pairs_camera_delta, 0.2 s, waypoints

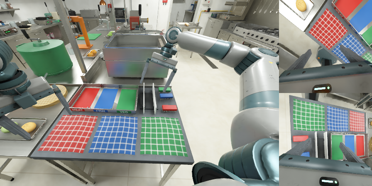R 77 -42 604, -33 87 37, -94 -35 -2, 128. L -335 110 402, 0 75 66, 68 -48 56, 128. Base. Camera 543, 0 -75 -66

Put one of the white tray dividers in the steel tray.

R: position x=-29 y=-24 z=+10 rotation rx=+8.4 ry=+2.1 rz=-9.1 | L: position x=-1 y=+1 z=+0 rotation rx=-0.1 ry=+0.4 rz=+0.3 | base forward=+0 left=+0 turn_left=+0.0
